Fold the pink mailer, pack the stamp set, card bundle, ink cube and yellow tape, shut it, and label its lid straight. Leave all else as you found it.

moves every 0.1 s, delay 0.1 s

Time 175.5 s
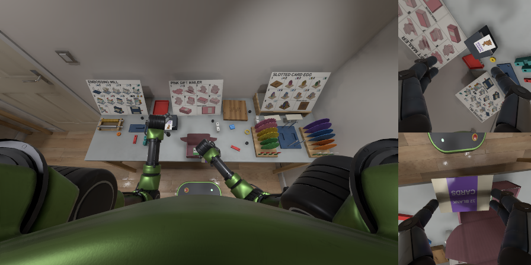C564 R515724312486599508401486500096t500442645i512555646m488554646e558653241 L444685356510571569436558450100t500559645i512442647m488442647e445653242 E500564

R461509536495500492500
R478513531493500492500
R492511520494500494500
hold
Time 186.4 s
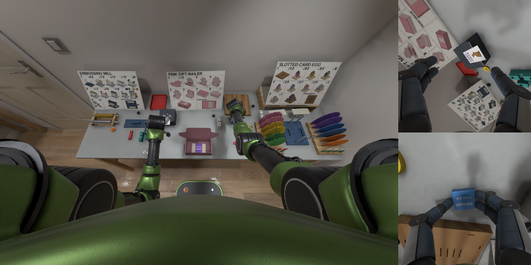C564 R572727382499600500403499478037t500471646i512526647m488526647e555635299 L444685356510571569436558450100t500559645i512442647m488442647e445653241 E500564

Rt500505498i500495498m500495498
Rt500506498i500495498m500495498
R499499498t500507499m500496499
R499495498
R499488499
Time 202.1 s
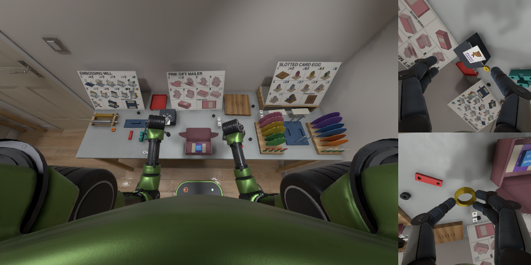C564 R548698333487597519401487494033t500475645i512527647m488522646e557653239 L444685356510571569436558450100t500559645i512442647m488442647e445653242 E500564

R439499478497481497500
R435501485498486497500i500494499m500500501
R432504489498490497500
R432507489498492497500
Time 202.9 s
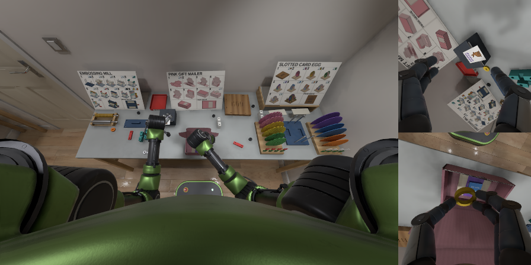C564 R507702322492599512405496468032t500475645i512528647m488521647e554653246 L444685356510571569436558450100t500559645i512442647m488442647e445653242 E500564

R477528507500507498500
R490533507500510499500
R498533505500511500500
R501528504500510501500
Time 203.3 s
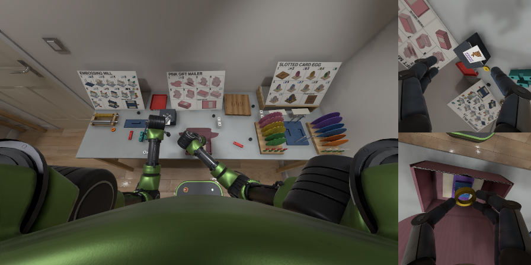C564 R499711325495599513403499475032t500475645i512527647m488521647e547652253 L444685356510571569436558450100t500559645i512442647m488442647e445653242 E500564

R502521502500507501500
R501515501
R501509500
hold
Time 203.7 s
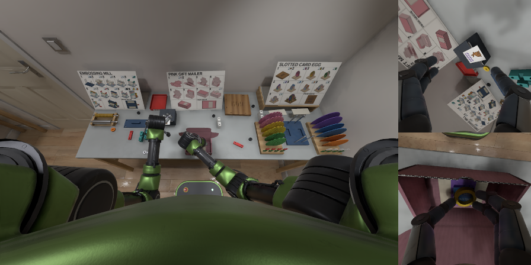C564 R499718326496599514402498483032t500475645i512527646m488521646e545652255 L444685356510571569436558450100t500559645i512442647m488442647e445653242 E500564

hold
hold
R501502499t500504499i500495499
R502500499t500501500i500498500
Rt500499500i500501500m500501500
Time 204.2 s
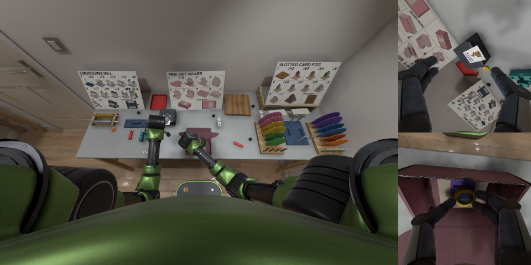C564 R499718326495599514402498483032t500475645i512527646m488521646e545652255 L444685356510571569436558450100t500559645i512442647m488442647e445653242 E500564

Rt500498500i500502500m500502500
Rt500497500i500503500m500504500
Rt500496500i500504500m500505501
Rt500492500i500507500m500513501
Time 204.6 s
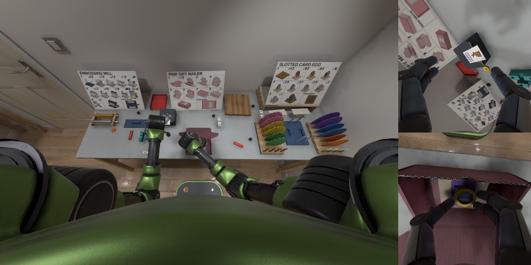C564 R499718326495599514402498483037t500472645i512530647m488523646e545652255 L444685356510571569436558450100t500559645i512442647m488442647e445653242 E500564

Rt500493500i500505500m500512501
Rm500508500
hold
R500498499t500499500 L501498499
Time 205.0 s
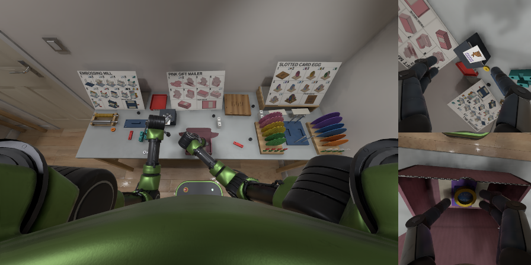C564 R499719326496599514402498483053t500465645i512535647m488535647e545652255 L444685356510571569436558450100t500559645i512442647m488442647e445653242 E500564

R500493499e500493500 L501492499e500493501
R500484499e500485500 L501484499e500485501
R501475499e500477500 L500475499e500477501
R501468499e500474500 L500468499e500474502
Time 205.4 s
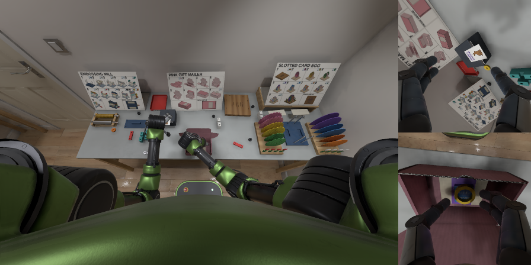C564 R499718325496599514402498483054t500464645i512535647m488535646e545653255 L444685356510571569436558450100t500559645i512442647m488442647e445654242 E500564

R501467499e500473500 L500467499e500473502
R500469499e500473500 L501469499e500473502
R500472499e499473500 L501472499e500473501
R500473499e499473501 L501473499e500473501
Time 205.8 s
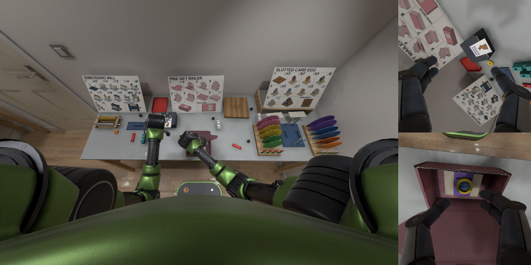C564 R499717325496599514401498483054t500464645i512535647m488535646e545653255 L444683356510571569436558450100t500559645i512442647m488442647e445654242 E500564

R501473499e499473501 L500473499e500473501
R501473499e500473500 L500473499e500473501
R501473499e500473500 L500473499e500473501
R500473499e499473501 L501473499e500473500
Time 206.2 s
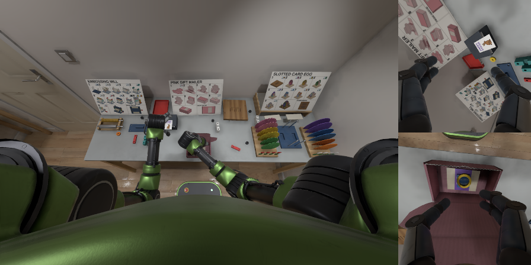C564 R499717325496599514401498483054t500464645i512535647m488535646e545653255 L444683356510571569436558450100t500559645i512442647m488442647e445654242 E500564

R500477499e499473501 L501477499e500473500
R500484499e499477501 L501483499e500477499
hold
hold
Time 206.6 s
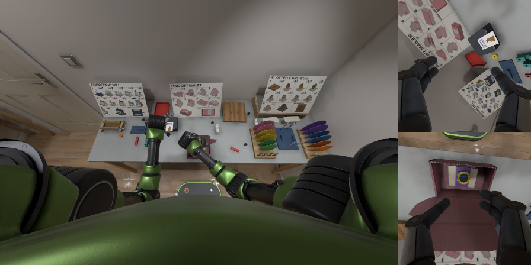C564 R499718325496599514402498483054t500464645i512535647m488535646e545653255 L444685356510571569436558450100t500559645i512442647m488442647e445654242 E500564

hold
L500499499
hold
R501499499
R502500499500501500500t500504500i500496500m500496500 L502500498500500499500t500495500i500504500m500504500
R506505497497505503500t500505500i500495500m500495500 L510505498502498494500
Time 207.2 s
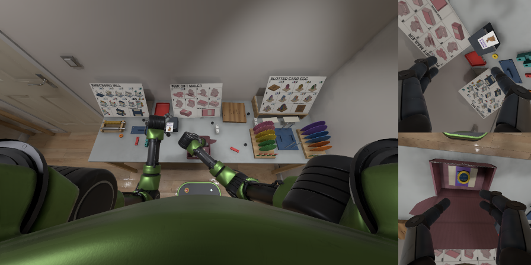C564 R499719325496599514402498483053t500464645i512535647m488535646e545652255 L444685356510571569436558450099t500559645i512442647m488442647e445653242 E500564

R512510495493511506500t500505500i500495500 L519511497505495487500t500491500i500508500m500508500
R520517493488518511500t500504500i500495500m500495500 L530518494508490478500t500496500i500502500m500502500
R525521491485524514500t500503500i500497500m500497500 L537522492510487471500t500488500i500509500m500509500
R526521489484527516500t500510498i500493499m500493499 L539524488509483467500t500493500i500506500m500506500
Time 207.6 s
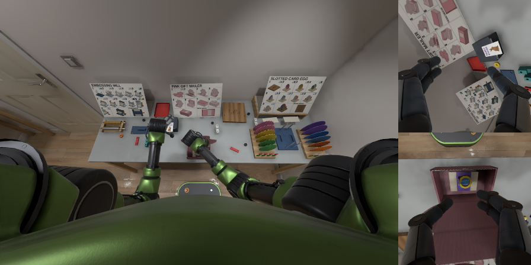C564 R503722324490599506401490497042t500470646i512529647m488530646e546652255 L451689355516565574449570450086t500551645i512448647m488448647e445653238 E500564

R524517488484529517500t500503500i500498500m500498500 L537523487507481466500t500488500i500512500m500511500
R521513488484529518500t500498500i500501500 L531522485504479466500t500488500i500512500m500512500
R518510489484530519500m500502501 L526522483502478466500t500488500i500512500m500512500
R516506491485530519500 L520521480500477467500t500488500i500512500m500512500
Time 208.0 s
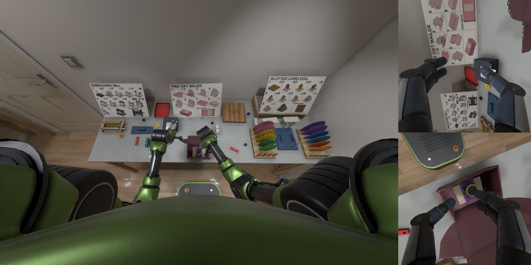C564 R510728320470595494409473532037t500473645i512527646m488527646e550652255 L462697352521552583490585449058t500537645i512462647m488461647e444652230 E500564

R515502493485530519500m500501500 L517520478498476468500t500489500i500512500m500512500
R514499494486530519500 L514519477496476468500t500495500i500511500m500511500
R512497496487530519500 L511520476494475469500t500496500i500505500m500506500
R511494498488530520500 L507521475493475470500t500497499i500502499m500502499
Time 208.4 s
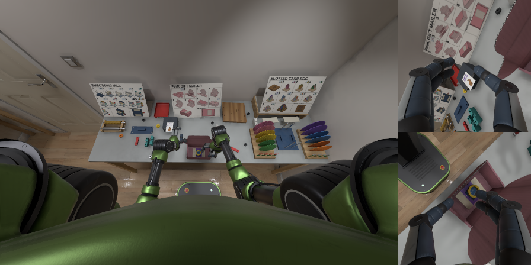C564 R514729318448585493433464565040t500471645i512528646m488528647e553653253 L468703345516547587535580450034t500526645i512475647m488475647e442650222 E500564

R510491502488530521500 L505522474492475471500t500491497i500505498m500505498
R511488505489530521500 L503522471491475472500t500500501i500501500m500501500
R512485507489529521500 L503521469490474472500t500497500i500503500m500503500
R513482509490529522500 L502521467488474473500t500494498i500506499m500506499
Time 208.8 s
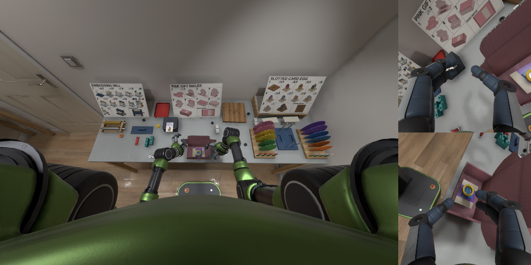C564 R517726319429570504468463587040t500471645i512528646m488528647e555653251 L469711337506552585571558460027t500522645i512478646m488477646e441648215 E500564

R514480511491529523500 L502522465487474473500t500502500i500500501m500500501
R516478514492530523500 L503522464486474473500t500504501i500498501m500498501
R519476516492529523500 L505524463486475474500
R522474520492529524500 L509532468486476475500
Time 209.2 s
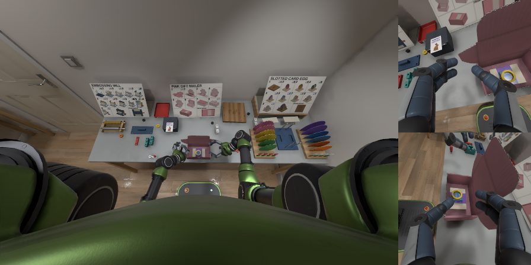C564 R522719324418552524508469595040t500471645i512528646m488528647e556653249 L470718326499563577594527479026t500522645i512479647m488479647e438646209 E500564

R522473523493527524500 L513540475487479478500
R512477527495519519500 L518543488490485485500
R500482528496510513500 L520537500
R495489521 L516524505
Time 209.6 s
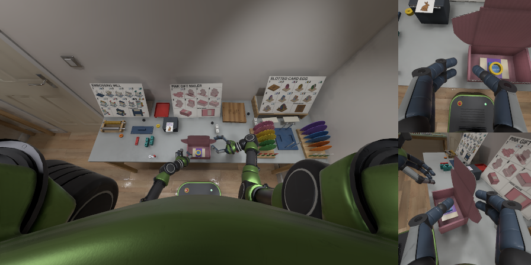C564 R527710333416534543539482590040t500471645i512528646m488528647e557653249 L474731319499574568600503499028t500523645i512478647m488478647e434645210 E500564

R495494512499501503500
L503504500
hold
hold
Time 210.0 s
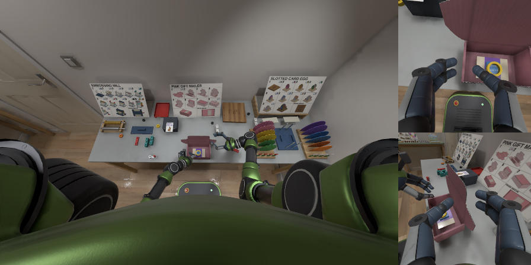C564 R526708336416531544542486590040t500471645i512528646m488528647e558653252 L478736319499574567600502500028t500523645i512478647m488478647e433647214 E500564

hold
R500500499
hold
R500501500
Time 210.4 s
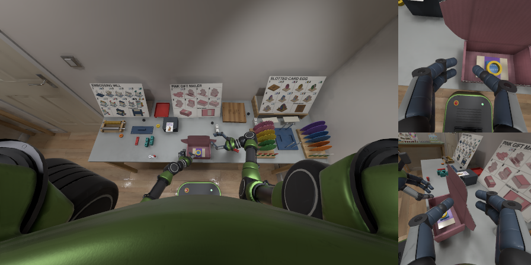C564 R526708337416531544542485590040t500471645i512528646m488528647e558653253 L478736320499574567600502500028t500523645i512478647m488478647e433647215 E500564

hold
hold
hold
R489502504499496498500 L499512502
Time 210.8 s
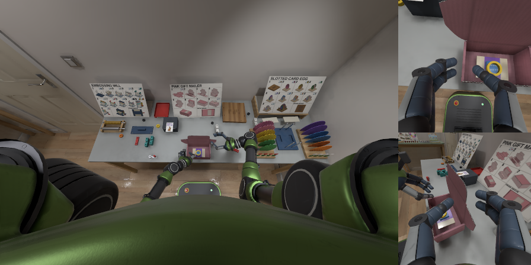C564 R526709337416531544542485590040t500471645i512528646m488528647e558653253 L478736320499574567600502500028t500523645i512478647m488478647e433647215 E500564

R478505509498493497500 L499524505
R471508512498494497500 L498531507
R473508511498496498500t500504500i500496500m500496500 L498530508
R481506507t500502500i500498500m500498500 L498524506
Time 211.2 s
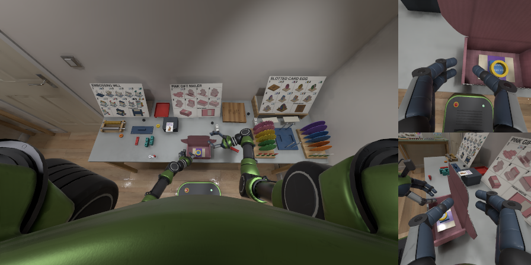C564 R519711339414534539536486592040t500471645i512528646m488528647e558652257 L477743321499574567600502500028t500523645i512478647m488478647e435649219 E500564

Rt500506499i500495499m500495499 L499516503t500497500i500504500m500505500
Rt500504500i500495500m500495500 L500509500t500496500i500505500
Lt500496500
Rt500503501i500496501m500496501 Lt500497499i500503499m500503499
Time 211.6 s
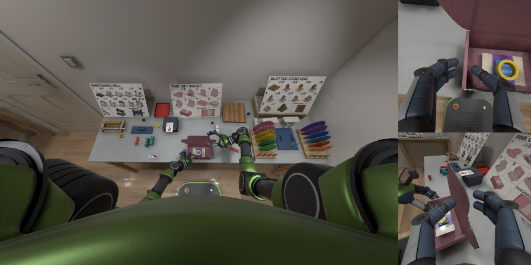C564 R516712341414535537535487593029t500477645i512523646m488522646e558652259 L477748323499574567600502499021t500520645i512481647m488482647e437650223 E500564

Rt500504500i500496500m500496500 Lt500499500i500501500m500501500
Rt500501500i500499500m500498500 Lt500497499i500503499m500503499
Rt500506498i500495498m500494498 Lt500494498i500506498m500506498
Rt500502499i500498499m500498499 Lt500500501i500499500m500499500
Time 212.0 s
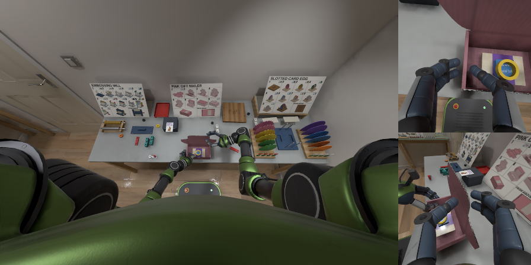C564 R516712341414535537535487593022t500480645i512519647m488519647e558652260 L477748323499574567600502500016t500517644i512484646m488484646e437650224 E500564

Rt500506499i500495499m500495499
Rt500509497i500493498m500493498
Rt500500501i500500501m500499501 Lt500497501i500503501m500503501
Rt500500502i500499501m500498501 Lt500498499i500501500m500501500
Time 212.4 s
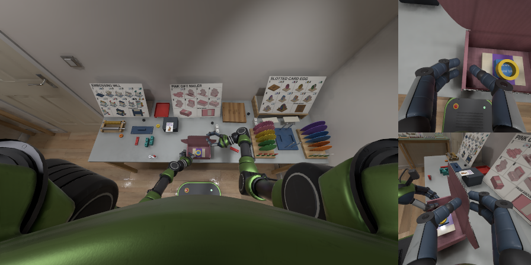C564 R516712341414535537535487593008t500488643i512513645m488512645e558652260 L477748323499574567600502500017t500518646i512483646m488483646e437650224 E500564

Rt500499503i500499502 Lt500493497i500505498m500505498
Rt500502500i500499500 Lt500498500i500501500m500501500
Rt500501500i500498500 Lt500495499i500504499m500504499
Rt500504498i500497499m500498499 Lt500492497i500506498m500506498
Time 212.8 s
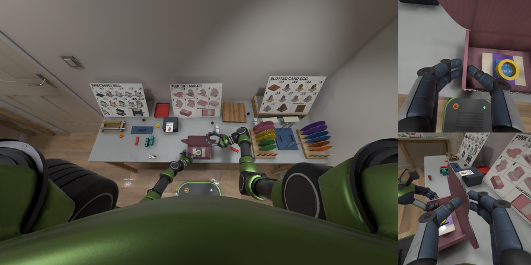C564 R516712341414535537535487593009t500487645i512513646m488512646e558652260 L477748323499574567600502500009t500513645i512486646m488487646e437650224 E500564

Rt500502500i500498500m500498500 Lt500497501i500503501m500503501
Rt500503501i500496501m500497501 Lt500503501i500498501m500498501
Rt500502501m500497501 Lt500499500i500501500m500501500
Rt500504500i500496500m500496500 Lt500493496i500506497m500506497
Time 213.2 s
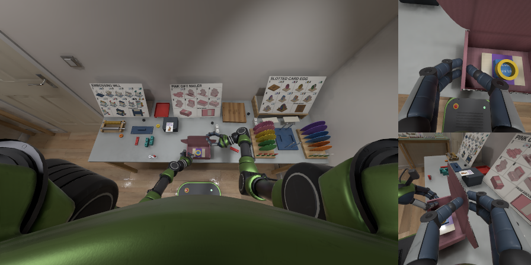C564 R516712341414535537535487593003t500489645i512510647m488510647e558652260 L477748323499574567600502500006t500511645i512488646m488488646e437650224 E500564

R500500499502500500500t500505500i500495500m500495500 Lt500488495i500509497m500509497
R500501496511497499500t500504498i500496498m500497498
R501502493521493498500t500508496i500493497m500493497
R501503490531490497500t500512493i500490494m500491495 Lt500491496i500508497m500508497
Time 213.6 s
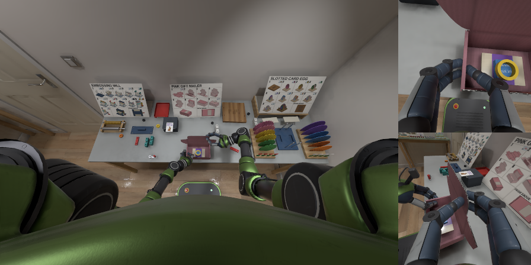C564 R516712340414533538533481592000t500491645i512508647m488508647e558652259 L477748323499574567600502500002t500509644i512489646m488490646e437650224 E500564

R502504490536488496500t500511494i500490495
R502505489538488495500t500511495i500488495
R502506489537488493500m500493497
R502507490537489492500
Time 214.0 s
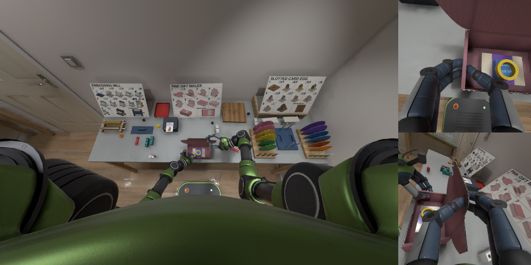C564 R516713337410521537521445581000t500493644i512509647m488506645e557652256 L477748323499574567600502500002t500509644i512490646m488490646e438650224 E500564

R502508491537491490500
R501510493537492489500i500486494m500494498
R501511494537494488500
R501511496537495488500
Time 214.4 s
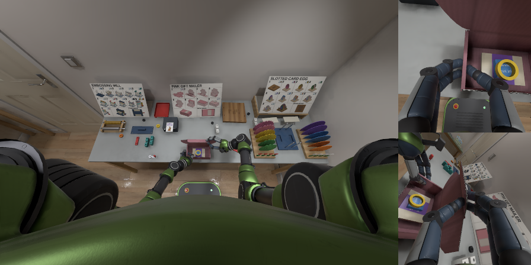C564 R516715335408515535506415553000t500493644i512509647m488506646e556653250 L477748323499574567600502500002t500509644i512490646m488490646e437650224 E500564

R501511496536496487500
R500511497536498486500i500488495m500492496
R500511498537500486500
R500511499539501488500
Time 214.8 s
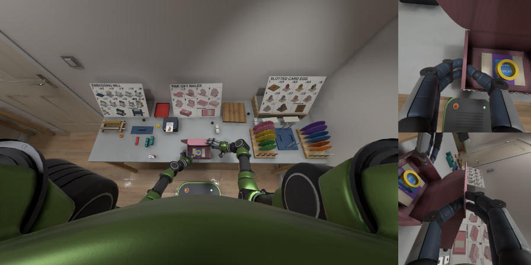C564 R516719334408514536491401514000t500493645i512507646m488507646e555653242 L477748323499574567600502500002t500509644i512490646m488490646e437650224 E500564

R500512501540502490500
R500512502539503492500
R500511502533503494500
R501505500513502497500
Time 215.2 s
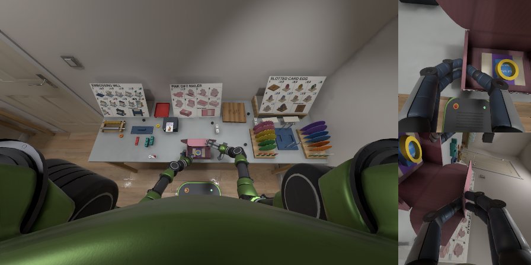C564 R516722334409505542481406471000t500493645i512507646m488506646e554653236 L477748323499574567600502500002t500509644i512490646m488490646e437650224 E500564

R501498498491501500500
R501492498472500504500
R502489498462499507500
R502489500459499510500
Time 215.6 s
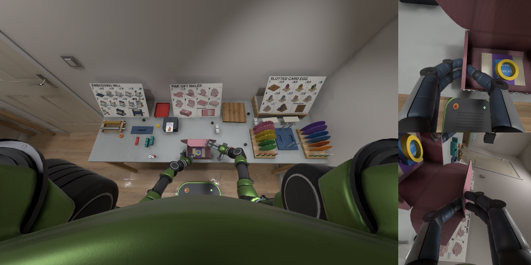C564 R516721334409508542482404479000t500492645i512507646m488507646e554653235 L477748323499574567600502500002t500509644i512490646m488490646e437650224 E500564

R503489500460500511500t500508496i500492497m500494498 Lt500493498i500506498m500506498
R502491501465500510500t500503499i500497499m500498500 Lt500498499i500502499m500502499
R505492500471501509500t500499500i500501500m500501500 L500498499t500501500i500499500m500499500
R517492496479501507500t500498500i500502500m500502500 L500487497t500502500i500498500m500498500
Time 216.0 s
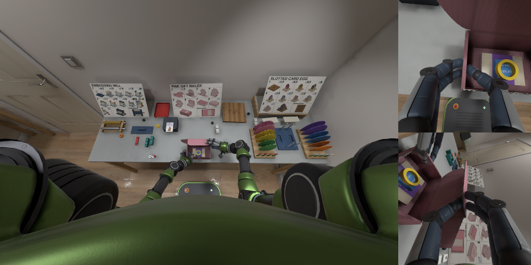C564 R516718334408514537493402521000t500492645i512507647m488508646e555653241 L477748323499574567600502500003t500510644i512489646m488490646e437650224 E500564

R531491491484501506500t500501500i500500499m500499499 L500476496t500503500i500496500m500497500
R534491490487502505500t500499499i500501499m500500499 L500470495t500503499i500495500m500495500
R528491492487504503500t500494500i500506500m500505500 L500472496500502500500t500504499
R516493501483508502500t500483500i500516500m500515501 L499481501498508500500t500514500i500489500m500488500
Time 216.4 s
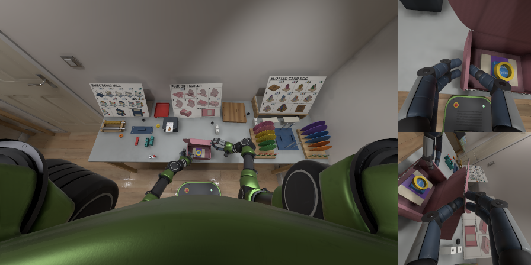C564 R525716331408515536501408539002t500490645i512510646m488508646e555653244 L477741322499574567600502499012t500514644i512485646m488486646e436649220 E500564

R508494510479511502500t500480500i500519500m500518501 L498489507496515500500t500516501i500488501m500488501
R503496517473515502500t500487500i500513500 L493494511494523500500t500511501m500490501
R501497519469518501500 L487494511493529499500
R501499518466520500500 L479490511493533499500
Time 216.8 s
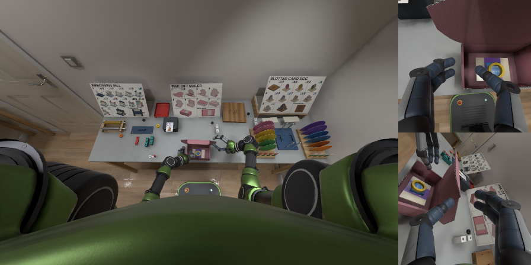C564 R528714335413523544509420560038t500471645i512527646m488526647e556653246 L477738324510577563598502482037t500529645i512474647m488474647e439649219 E500564

R502500514465520498500 L473485510494535499500
R503502511465519497500 L471478511496535500500i500499500m500499500
R505503507465519496500 L472472514498534501500
R505504504465519495500 L473467517501533502500
